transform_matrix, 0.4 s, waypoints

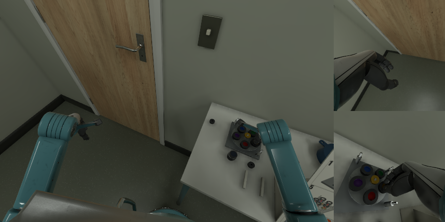R 472 -304 50, 0 0 -100, 72 -69 0, 3, tips 15 39 123, 24 56 125, 6 57 125. L 359 390 90, 0 0 -100, -69 -72 0, 34, tips 15 -22 124, 24 -71 125, 7 -71 125. Base. Head 10 52. Camera 121 14 620, 60 11 -79, 18 -98 0
right matrix: 0.692 0.722 -0.001 0.472 0.722 -0.692 -0.003 -0.304 -0.003 0.001 -1.000 0.050; gripper: 0.003; thumb: 0.015 0.039 0.123; index: 0.024 0.056 0.125; middle: 0.006 0.057 0.125
left matrix: 0.721 -0.693 -0.003 0.359 -0.693 -0.721 -0.001 0.390 -0.002 0.003 -1.000 0.090; gripper: 0.034; thumb: 0.015 -0.022 0.124; index: 0.024 -0.071 0.125; middle: 0.007 -0.071 0.125
base: 0.000 0.000 0.000
head: 0.181 0.909

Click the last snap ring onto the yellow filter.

right matrix: 0.691 0.723 -0.005 0.471 0.723 -0.691 -0.001 -0.304 -0.004 -0.002 -1.000 0.038; gripper: 0.014; thumb: 0.015 0.032 0.124; index: 0.024 0.060 0.126; middle: 0.006 0.060 0.126
left matrix: 0.721 -0.693 -0.003 0.359 -0.693 -0.721 -0.001 0.389 -0.002 0.003 -1.000 0.090; thumb: 0.015 -0.023 0.124; index: 0.023 -0.071 0.125; middle: 0.007 -0.072 0.125
